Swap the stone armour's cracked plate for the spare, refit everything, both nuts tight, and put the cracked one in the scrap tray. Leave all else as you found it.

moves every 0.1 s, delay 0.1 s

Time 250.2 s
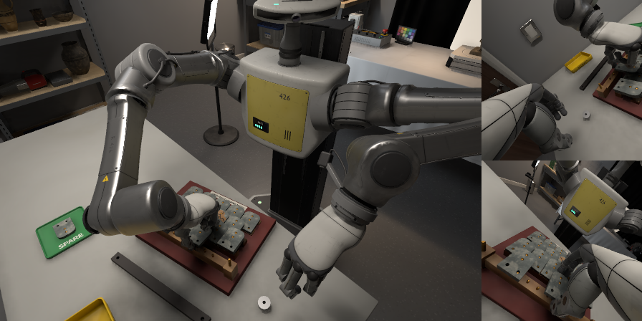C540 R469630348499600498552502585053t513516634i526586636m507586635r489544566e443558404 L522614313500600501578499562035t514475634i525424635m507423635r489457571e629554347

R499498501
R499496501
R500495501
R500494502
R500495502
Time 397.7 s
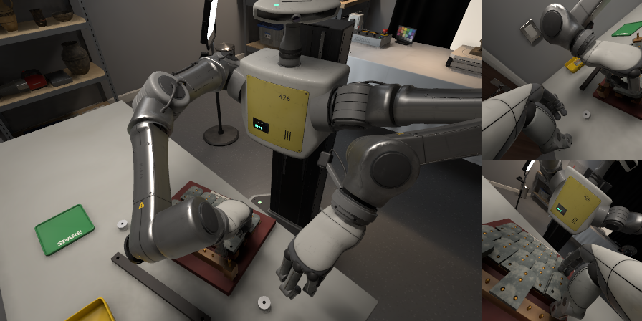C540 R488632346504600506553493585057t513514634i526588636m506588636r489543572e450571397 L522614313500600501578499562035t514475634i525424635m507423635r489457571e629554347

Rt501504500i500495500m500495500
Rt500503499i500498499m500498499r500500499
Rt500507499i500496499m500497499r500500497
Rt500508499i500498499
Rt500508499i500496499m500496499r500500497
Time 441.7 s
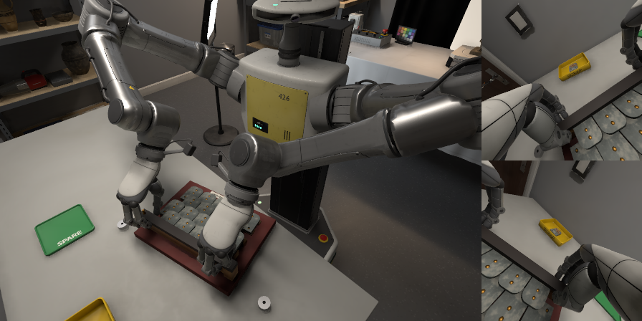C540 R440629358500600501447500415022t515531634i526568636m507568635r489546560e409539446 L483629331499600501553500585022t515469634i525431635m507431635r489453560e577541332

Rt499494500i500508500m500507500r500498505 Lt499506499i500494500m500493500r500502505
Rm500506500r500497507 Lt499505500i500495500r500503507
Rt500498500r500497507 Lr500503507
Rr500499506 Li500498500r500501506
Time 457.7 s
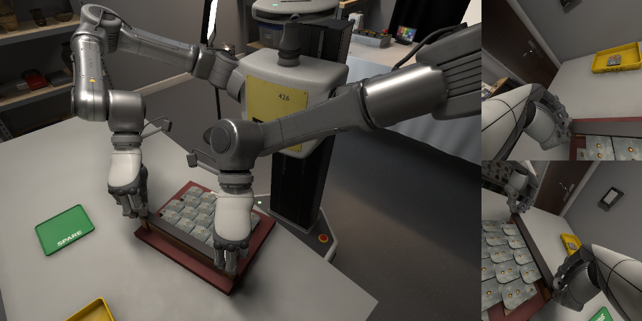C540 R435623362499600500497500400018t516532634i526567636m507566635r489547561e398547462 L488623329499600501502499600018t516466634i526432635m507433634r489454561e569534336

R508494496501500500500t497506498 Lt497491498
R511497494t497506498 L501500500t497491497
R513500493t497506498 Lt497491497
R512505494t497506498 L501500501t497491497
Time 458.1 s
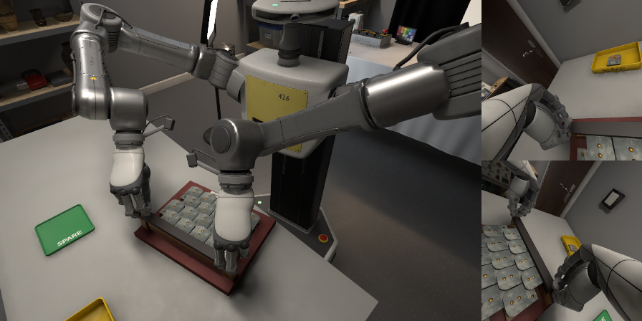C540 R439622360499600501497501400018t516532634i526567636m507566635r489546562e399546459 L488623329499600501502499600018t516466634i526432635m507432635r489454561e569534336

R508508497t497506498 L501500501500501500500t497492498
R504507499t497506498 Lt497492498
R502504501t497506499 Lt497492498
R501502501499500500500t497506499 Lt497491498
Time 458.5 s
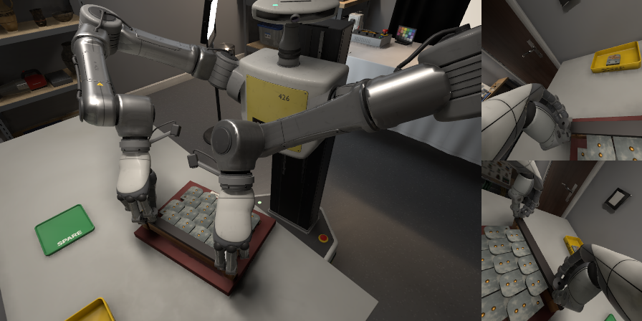C540 R441625359499600501497501400018t516532634i526567636m507566635r489546562e400547456 L488623329499600502503499600018t516466634i526432635m507432635r489454561e569534336

R500502501t497506499 Lt497492498
Rt497506498 Lt497492498
Rt497506498 Lt497492498
R501500501t497506498 Lt497491498
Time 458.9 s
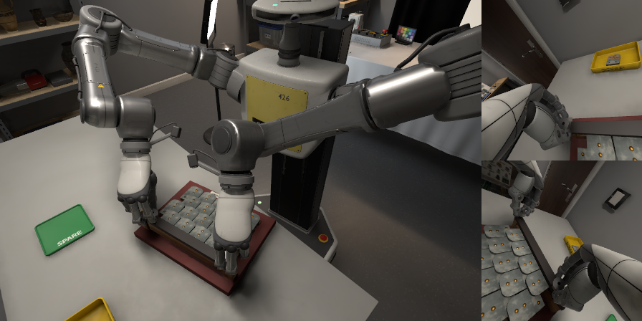C540 R441625358499600500497500400018t516532634i526567636m507566635r489546562e400547456 L488623329499600502503499600018t516466634i526432635m507432635r489454561e569534336

Rt497506498 Lt497491498
Rt498504499i500497499 Lt498494498i499503499m500502499
Rt499501500i500499500m500499500 Lt499498499i500501500m500501500
Rt500499500i500501500m500501500 Lt500501500i500499500m500499500
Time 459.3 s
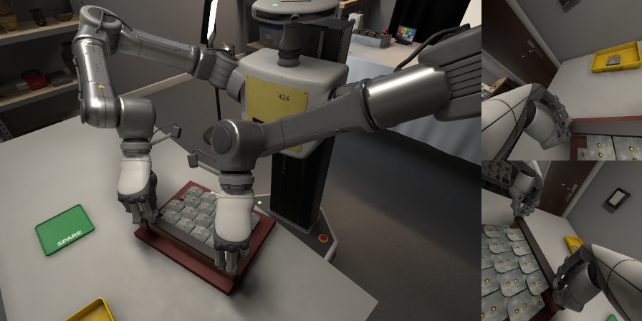C540 R441626358499600500497500400019t516532634i526567636m507566635r489546562e400547456 L488623329499600502503499600019t516467634i526431635m507432635r489454561e569534336

hold
Rt500499500i500501500m500501500 Lt500501500i500499500m500499500
Ri500501500m500502500 Lt500501500i500499500m500499500
Rt500497500i500503500m500504500 Lt500502500i500499500m500498500
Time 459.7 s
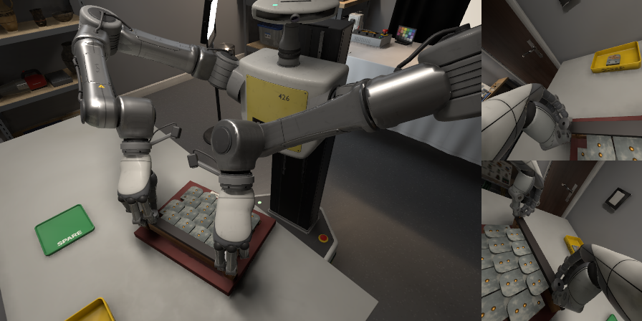C540 R441626358499600500497500400022t515530634i526569636m507567635r489546562e400547456 L488623329499600502503499600022t515468634i526430635m507431635r489454561e569534336

Lt500501500
Ri500504499m500504500r500499504
Rr500499506 Lt500501500r500502505
Rt500501500i500501499r500499506 Lm500499500r500501506
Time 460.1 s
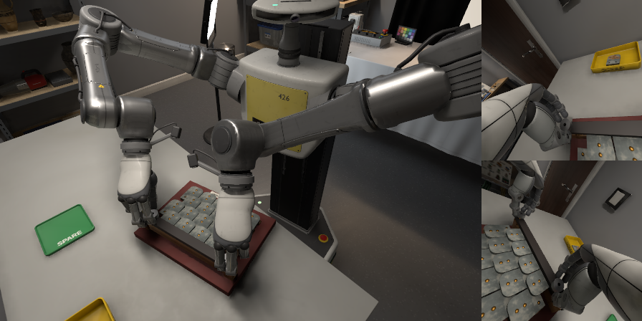C540 R441625358499600500497500400028t515528634i526573635m507572635r489545565e400547456 L488623329499600502503499600024t515469634i526429635m507429635r489454562e569534336

Rr500499505 Lr500501506
Rr500499504 Lr500501506
hold
Lr500501503
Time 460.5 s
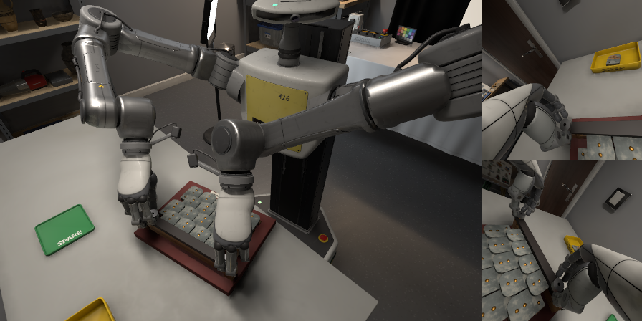C540 R441626358499600500497500400028t515529634i526573635m507573635r489543571e400547456 L488623329499600502503499600025t515470634i526429635m507428635r489456570e569534336

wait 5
R501499502
R502500502
R502500502
hold
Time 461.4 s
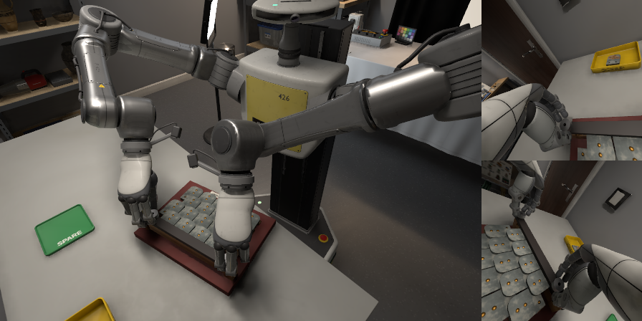C540 R441626359499600500497500400028t515529634i526573635m507573635r489543571e400547456 L488623329499600502503499600025t515470634i526429635m507428635r489457571e569534336

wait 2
Rt500502500i500498500m500497500
Rt500503500i500497500m500495500
Rt500503501i500497501m500495500
Rt500503501i500496501m500495500
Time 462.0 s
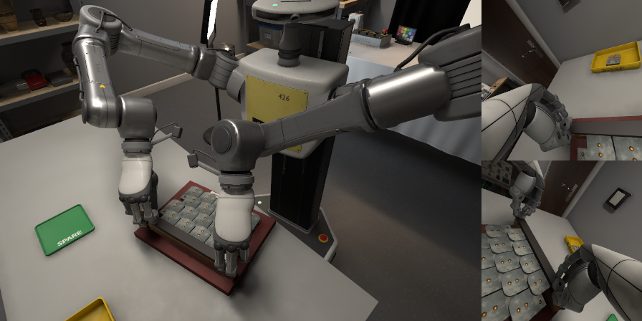C540 R441626359499600500497500400022t515531634i526570635m507568635r489543571e400547456 L488623329499600502503499600025t515470634i526429635m507428635r489457571e569534336

Rt501503500i500495500
Rt500502499i500498499m500499499
Rt501507498i499498499m500498499r500500499
Rt501511497i499496499m500496498r500500497
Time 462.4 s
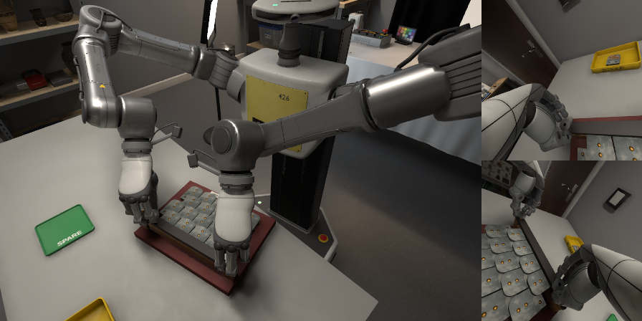C540 R441626359499600500497500400019t516532634i526568635m507567635r489543571e400547456 L488623329499600502503499600025t515470634i526429635m507428635r489457571e569534336

Rt501511497i499495499m500495498
Rt501511497i499494498m500494498r500500497
Rt501511497r500500497
Rt501510497r500500497
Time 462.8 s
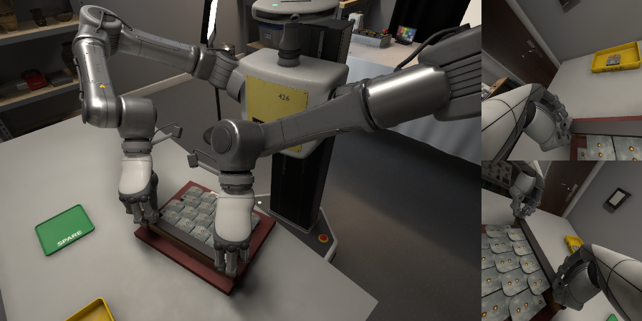C540 R441626359499600500497500400017t516534634i526568635m507566635r489544567e400547456 L488623329499600502503499600025t515470634i526429635m507428635r489457571e569534336

Rt501511497r500500497
Rt500511497r500501497
Rt500511497r500501497
Rt500511497r500501497
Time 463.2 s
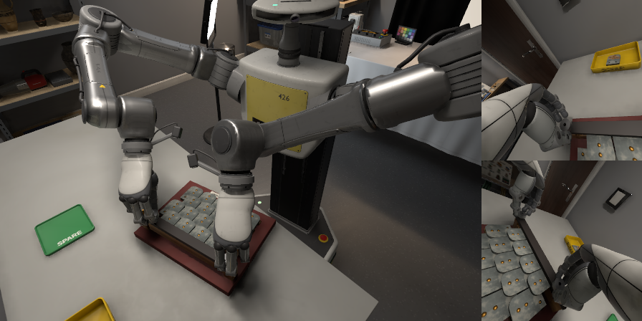C540 R441626359499600500497500400017t516534634i526568635m507566635r489544563e400547456 L488623329499600502503499600025t515470634i526429635m507428635r489457571e569534336

Rt500511497r500501498
Rt500511497
R501495501t500511497r500502499
R501488501t500511497e502496501
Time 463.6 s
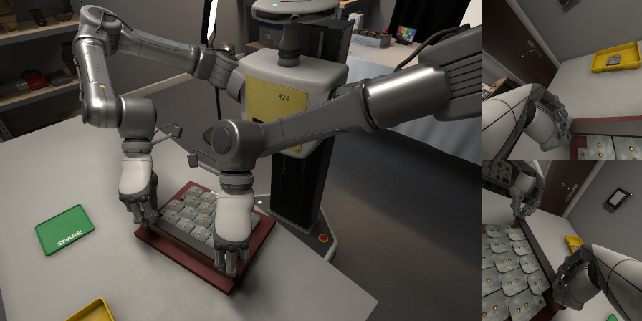C540 R442625359499600500497500400017t516534634i526568635m507566635r489546561e400547456 L488623329499600502503499600025t515470634i526429635m507428635r489457571e569534336

R499485502t500511497e501495504
R494486504500499500500t500511497e498498507
R489491506t500511497
R485497507t500511497
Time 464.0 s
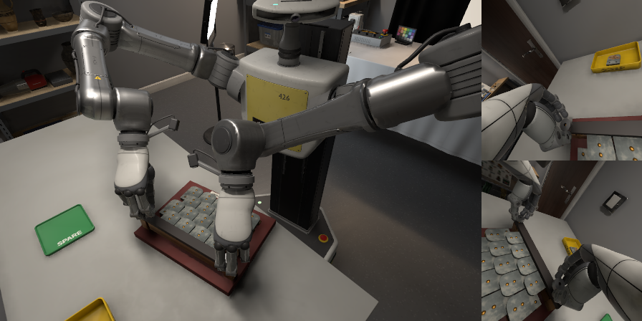C540 R439620360498600500498500400017t516534634i526568635m507566635r489547560e399545459 L489623329499600502503499600025t515470634i526429635m507428635r489457571e569534336

R487500507t500511497
R493501505t500511497
R497501503t500511497
R499502502t500511497
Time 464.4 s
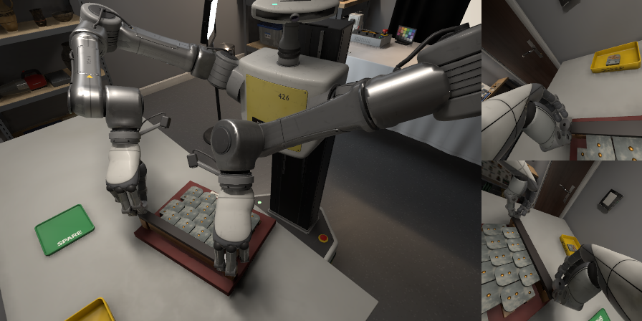C540 R435621362499600500498500400017t516534634i526568635m507566635r489547560e398547463 L488623329499600502503499600025t515470634i526429635m507428635r489457571e569534336

Rt500511497
Rt500511497
R500499501t500511497
Rt500511497
Rt500511497
Rt500511498
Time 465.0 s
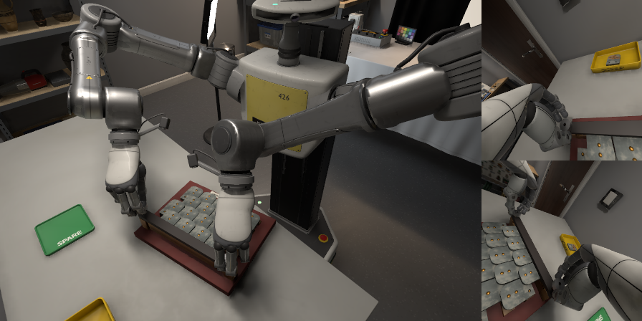C540 R435621362499600500498500400017t516534634i526568635m507566635r489547560e397547463 L488623329499600502503499600025t515470634i526429635m507428635r489457571e569534336

Rt500511498
Rt500511497
Rt500511497
Rt500511497
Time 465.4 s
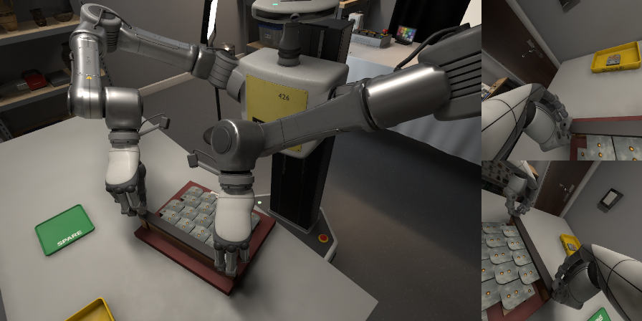C540 R435621362499600500498500400017t516534634i526568635m507566635r489547560e397547463 L488623329499600502503499600025t515470634i526429635m507428635r489457571e569534336

R501500501t500511497
R501500501500501500500t499511497
R501501501t499511497
R501501501t499511497
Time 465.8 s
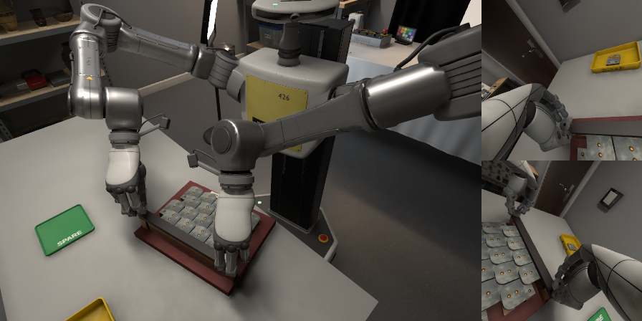C540 R435622362499600500497500400017t516534634i526568635m507566635r489547560e397547463 L488623329499600502503499600025t515470634i526429635m507428635r489457571e569534336

R501501501t499511497
R500501501t499511497
Rt499511497
Rt499511497
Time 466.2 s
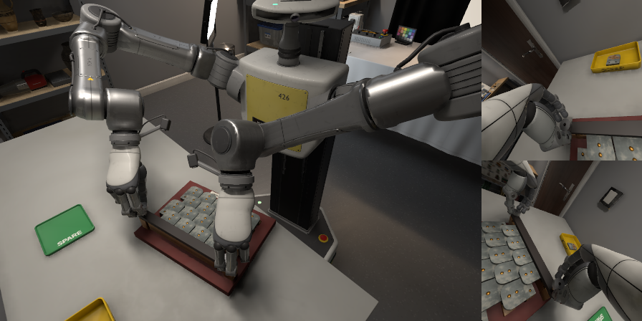C540 R435623362499600501497500400017t516534634i526568635m507566635r489547560e397548462 L488623329499600502503499600025t515470634i526429635m507428635r489457571e569534336

R501499501t499511497
Rt499511497
Rt499511497
Rt499511497
Rt499511497
Rt499511497
Rt499511497i500495499
Rt499511497
Rt499511497
R501500501t499511497
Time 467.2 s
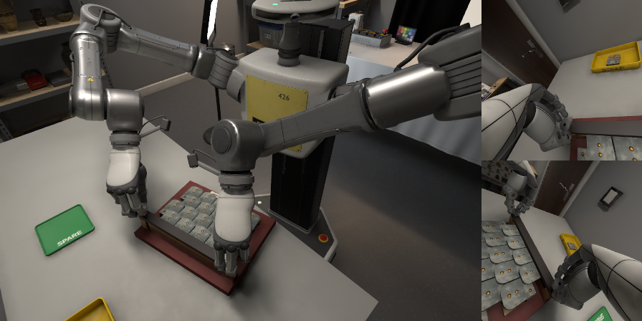C540 R435623362499600500497500400017t516534634i527568635m507566635r489547560e397548462 L488623329499600502503499600025t515470634i526429635m507428635r489457571e569534336

R501501501t499511497
Rt499511497
R501502501t499511497
Rt499511497
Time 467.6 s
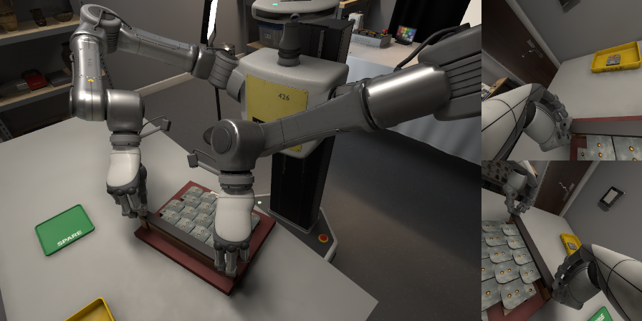C540 R435623362499600500497500400017t516534634i527568636m507566635r489547560e397548462 L488623329499600502503499600025t515470634i526429635m507428635r489457571e569534336

Rt499511497
Rt499511497
Rt499511497
Rt499511497
Rt499511497
Rt499511497
Rt499511497
Rt499511497
Rt499511497 Lt500502500i500498500m499498500
Rt499511497 L501499501500499500500
R501500501t499511497 L501500501i500498500
